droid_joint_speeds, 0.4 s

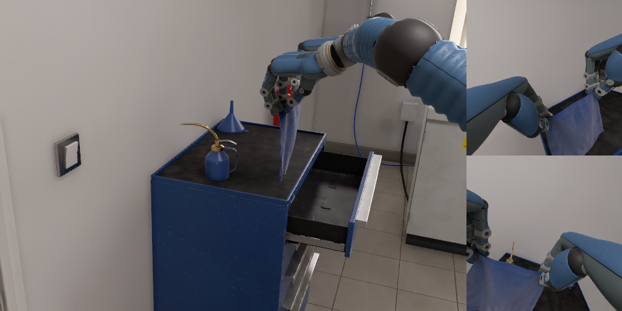R joints 76 80 125 102 75 57 -147, 733 -574 435, 33 17 -93, 94 -13 31, 0, tips 26 64 199, 36 86 201, 7 81 200, -22 81 194. L joints 118 -12 74 72 66 55 -84, 734 -367 435, 26 -30 -92, -94 14 -31, 0, tips 26 -63 198, 37 -85 201, 7 -80 198, -22 -81 194. Torso joints 333. Camera 411 1042 840, 30 -88 -37, -94 -33 4

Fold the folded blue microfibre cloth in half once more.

[-0.06, 0.07, -0.04, 0.02, 0.03, -0.11, -0.02, 1.00, 0.000, 0.000, 0.000, 0.000, 0.000, 0.000, 0.000, 0.000, 0.000, 0.000, 0.000, 0.000, -0.03, 0.00, -0.04, 0.05, -0.06, -0.01, 0.08, 1.00, 0.000, 0.000, 0.000, 0.000, 0.000, 0.000, 0.000, 0.000, 0.000, 0.000, 0.000, 0.000, 0.000]
